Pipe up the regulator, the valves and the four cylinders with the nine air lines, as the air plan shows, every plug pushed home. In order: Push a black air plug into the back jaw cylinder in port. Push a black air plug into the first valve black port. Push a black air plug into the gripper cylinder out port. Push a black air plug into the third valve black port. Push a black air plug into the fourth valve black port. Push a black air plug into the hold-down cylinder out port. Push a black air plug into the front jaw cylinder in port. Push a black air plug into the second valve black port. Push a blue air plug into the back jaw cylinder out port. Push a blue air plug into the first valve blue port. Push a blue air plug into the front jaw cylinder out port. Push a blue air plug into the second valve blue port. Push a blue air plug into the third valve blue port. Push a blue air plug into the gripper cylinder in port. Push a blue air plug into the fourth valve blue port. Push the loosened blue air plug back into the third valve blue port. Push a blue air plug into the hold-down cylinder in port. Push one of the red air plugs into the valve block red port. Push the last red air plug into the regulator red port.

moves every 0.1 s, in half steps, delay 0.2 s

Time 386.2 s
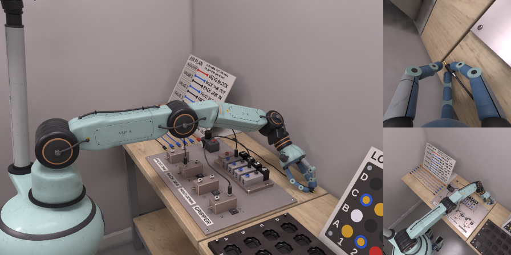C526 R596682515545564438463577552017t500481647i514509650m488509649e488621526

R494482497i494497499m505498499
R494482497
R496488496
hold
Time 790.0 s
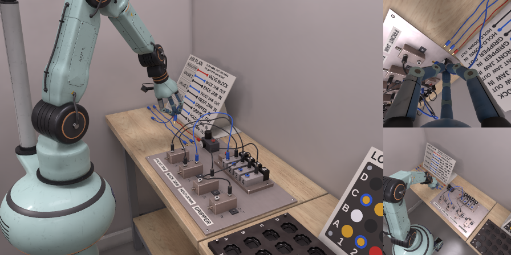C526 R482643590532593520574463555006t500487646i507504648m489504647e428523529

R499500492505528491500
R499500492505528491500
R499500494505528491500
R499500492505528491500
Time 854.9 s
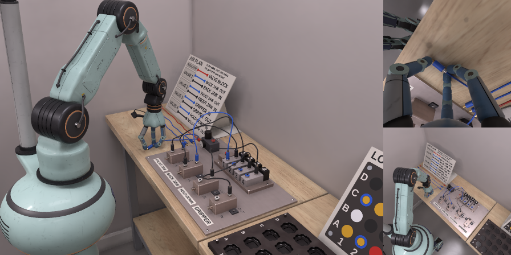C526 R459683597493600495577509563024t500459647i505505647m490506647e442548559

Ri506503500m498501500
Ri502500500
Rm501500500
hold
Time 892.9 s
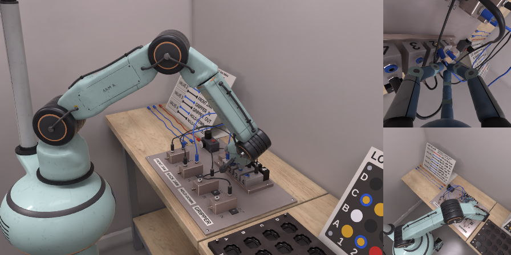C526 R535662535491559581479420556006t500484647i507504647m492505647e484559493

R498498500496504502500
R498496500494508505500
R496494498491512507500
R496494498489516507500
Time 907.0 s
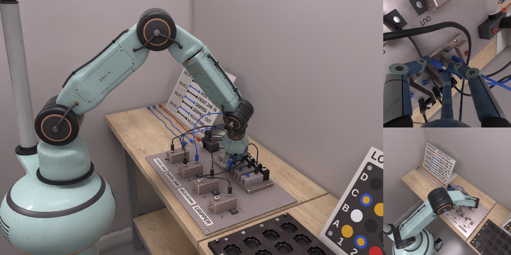C526 R533668539501588548557460572026t500457647i509504647m491504647e475548507

hold
hold
hold
hold
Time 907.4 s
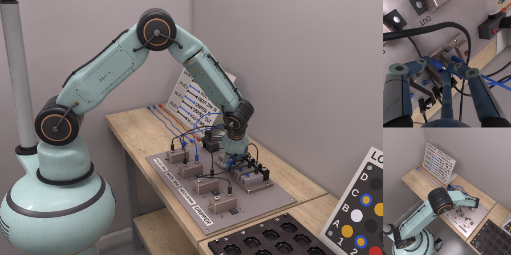C526 R533668539501588548557460572026t500457647i509504647m491504647e475548507

hold
R500496500
R500490500
R498484498
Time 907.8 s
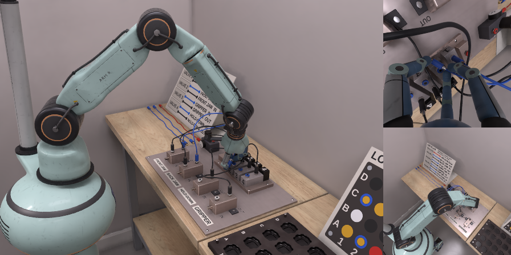C526 R533668539501588548557460572026t500457647i509504647m491504647e475547507

R498480496500500498500
R498478496501498494500
R498480496503496488500
R498480496504494485500
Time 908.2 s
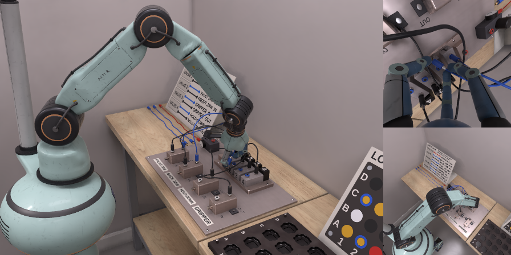C526 R533663539503588548555458572026t500457647i509504647m491504647e472545506

R497480494504494485500
R499480492504494483500
R499480492504494483500
R499482490504494485500
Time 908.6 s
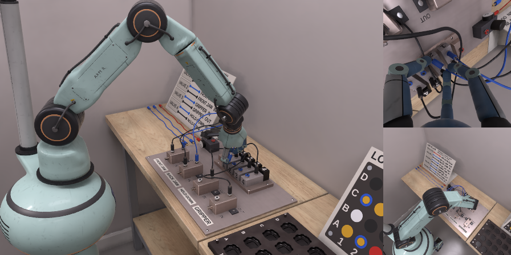C526 R533659538511585551547450573026t500457647i509504647m491504647e468540505

R499484490504496485500
R499488492503496488500
R500490496503496492500
R500496498502498496500
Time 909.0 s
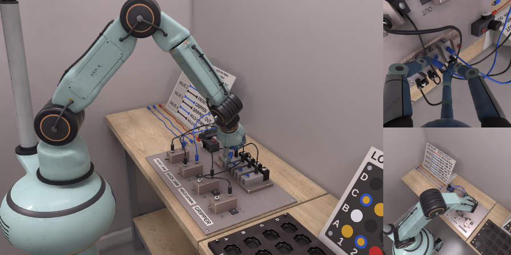C526 R533656536518582554539444573026t500457647i509504647m491504647e465538503

hold
R500500500
hold
hold
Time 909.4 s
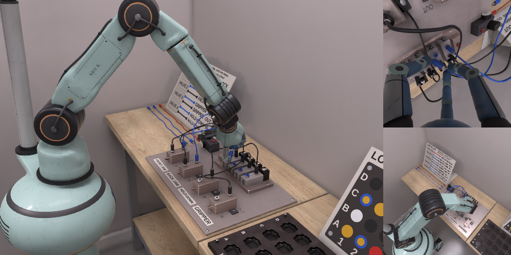C526 R533655536519582555537443573026t500457647i509504647m491504647e465537503

hold
Rt500511499
Rt500515500
Rt500514500
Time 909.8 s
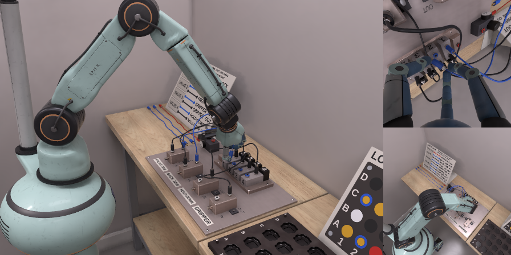C526 R533655536519582555537443573022t500461647i509504647m491504647e465537503

Rt500514500
hold
hold
hold
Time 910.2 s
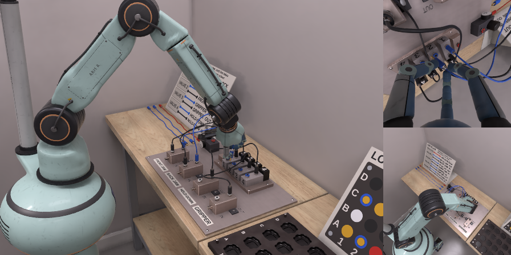C526 R533655536519582555537443573012t500476647i509504647m491504647e465537503

hold
hold
hold
hold
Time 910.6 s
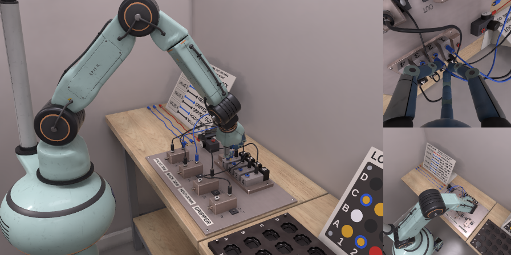C526 R533655536519582555537443573011t500479647i509504647m491504647e465537503

Rt500506500
hold
Rt500506500
Rt500506499
Rt500506499
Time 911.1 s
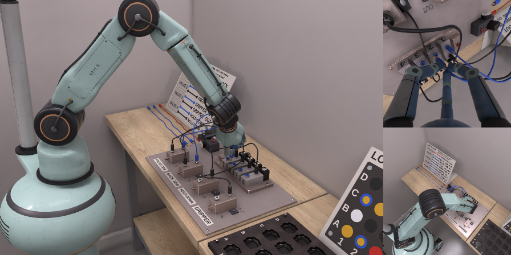C526 R533655536519582555537443573008t500484647i509504647m491504647e465537503

Rt500503499
Rt500499500
Rt500495501
Rt500492501
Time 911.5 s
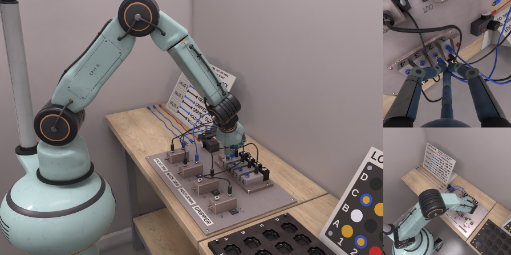C526 R533655536519582555537443573005t500488646i509504647m491504647e465537503

Rt500491501
Rt500497500
Rt500502500
Rt500505499
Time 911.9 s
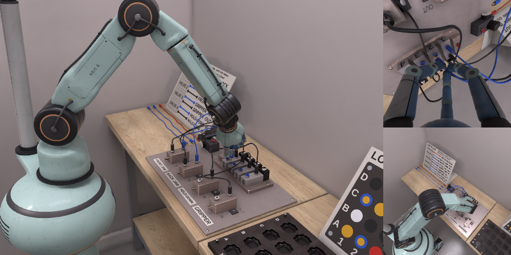C526 R533655536519582555537443573011t500479647i509504647m491504647e465537503

hold
Rt500503499
Rt500504500
Rt500504500
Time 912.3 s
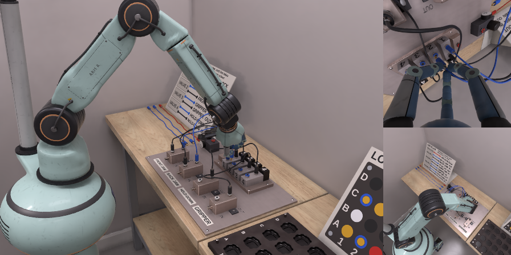C526 R533655536519582555537443573008t500484646i509505647m491504647e465537503

hold
Rt500500501
Rt500497500
Rt500495500
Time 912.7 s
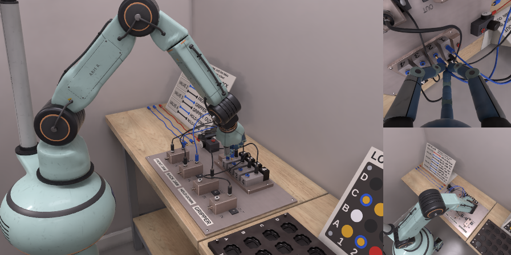C526 R533655536519582555537443573006t500487647i509505647m491504647e465537503

Rt500494500
Rt500497500
Rt500501500
hold
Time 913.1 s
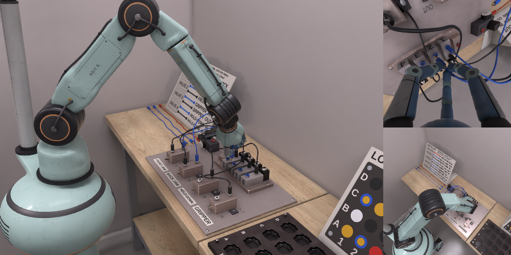C526 R533655536519582555537443573009t500481647i509505647m491504647e465537503

Rt500503500
hold
hold
Rt500501500
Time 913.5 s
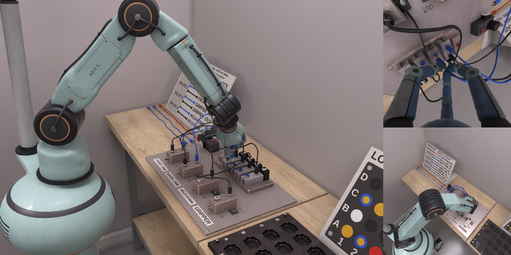C526 R533655536519582555537443573007t500484647i509505647m491504647e465537503

hold
hold
hold
Rt500501499
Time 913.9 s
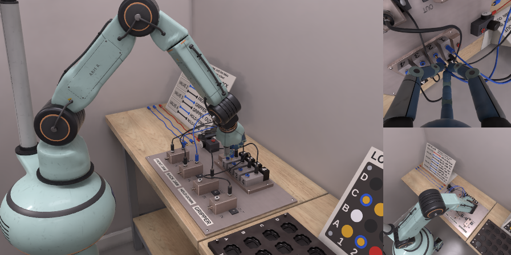C526 R533655536519582555537443573007t500485647i509505647m491504647e465537503

hold
hold
R502502500504500498500t500499500
R502504500506500497500
R502506500510500497500t500499501
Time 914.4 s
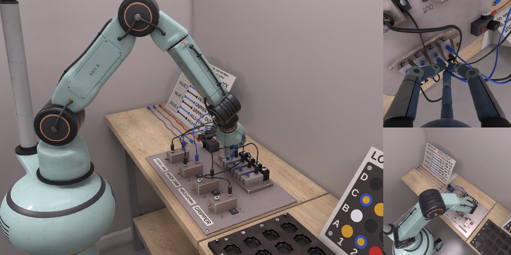C526 R533655536519581555537442573006t500486646i509505647m491504647e465537503

R502506500512500497500
R502506500512500497500
R502506502512500497500
R502506500511502495500
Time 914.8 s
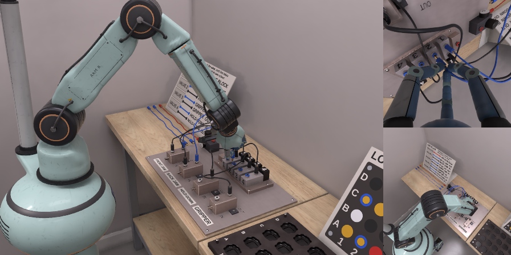C526 R533656536521576561535436568007t500485647i509505647m491504647e468539501

R502506500511500495500
R502506500511500495500t500500499
R504506500510500497500t500501499
R504504500508500497500
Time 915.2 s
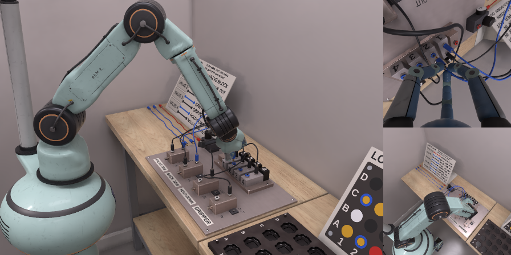C526 R534657536524570567533429562007t500485647i509505647m491504647e470542499

R502502500506500497500
hold
Rt500500501
hold
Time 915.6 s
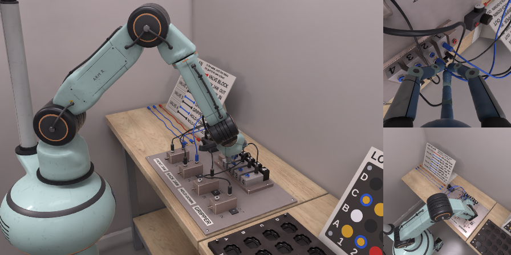C526 R534658536525567570532426559007t500485646i509505647m491504647e472543498

hold
hold
hold
Rt500499500
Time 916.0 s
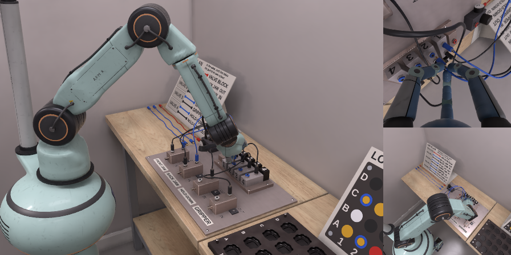C526 R534658536525567570532426559007t500485647i509505647m491504647e472543498

hold
Rt500499499
Rt500499499
hold
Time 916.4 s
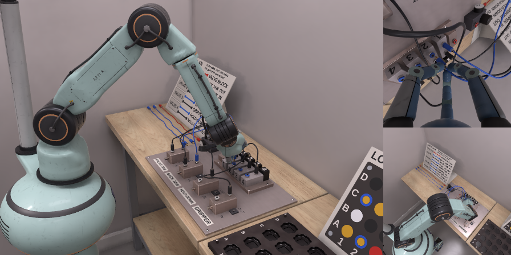C526 R534658536525567570532426559007t500485647i509505647m491504647e472543498

R500500498498500500500
R498502498494500501500t500500501
R498502498492500501500
R498502498494500501500
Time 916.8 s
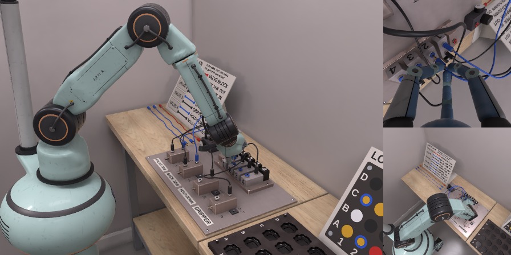C526 R534658536525568569532427560008t500484646i509505647m491504647e471543498

hold
R500500498498500500500t500501500
hold
R500500500t500502499
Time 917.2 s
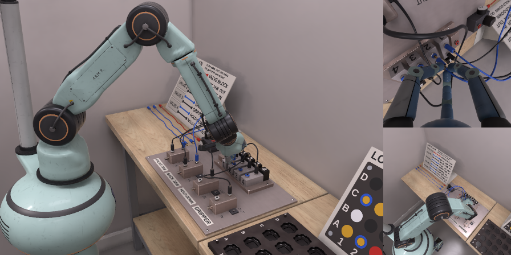C526 R534659535524570567533429563007t500485647i509505647m491504647e471542499

hold
hold
hold
Rt500499501
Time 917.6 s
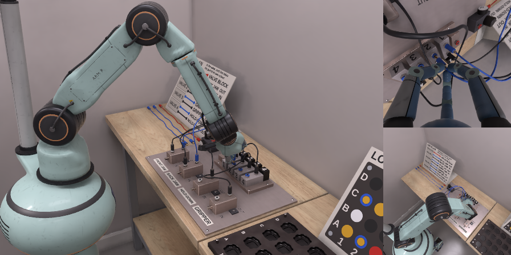C526 R534659535524570567533429563006t500486646i509505647m491504647e470542499

Rt500498501
R500502500t500497501
R500504500t500497501
R500506500t500498501
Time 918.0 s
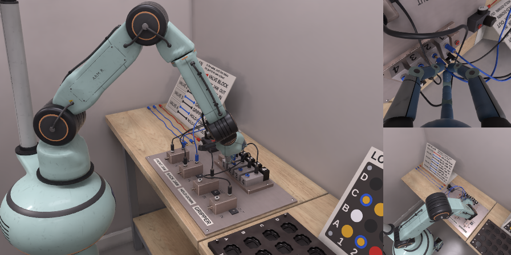C526 R534659535524570567533429563007t500484647i509505647m491504647e471542499

R500506500t500501500
R500504500
R500504500
Rt500502499
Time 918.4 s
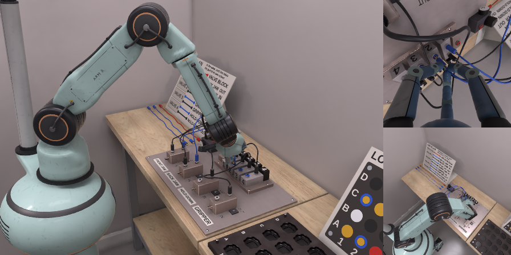C526 R534660535524570567533429563008t500484647i509505647m491505647e471543499

Rt500502499
Rt500502498
Rt500502499
hold
Rt500499501
hold
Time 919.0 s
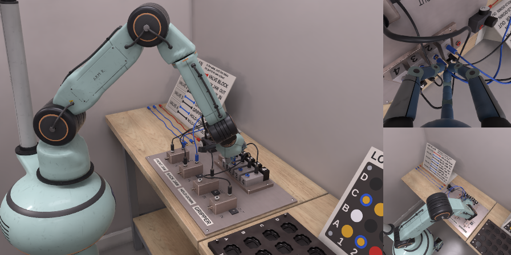C526 R534660535524570567533429563006t500486646i509506647m491505647e471543499

Rt500497501
Rt500497501
R500500500t500497501
R500498500t500499501
R500498502t500501500
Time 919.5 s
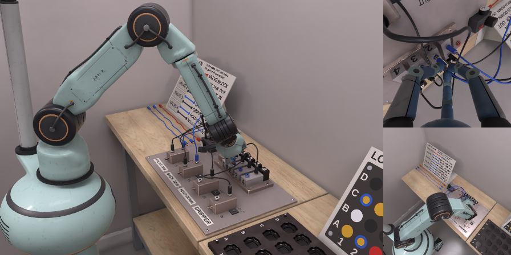C526 R534660535524570567533429563008t500484647i509506647m491505647e471543499

R500498504
hold
Rt500502499
Rt500502499
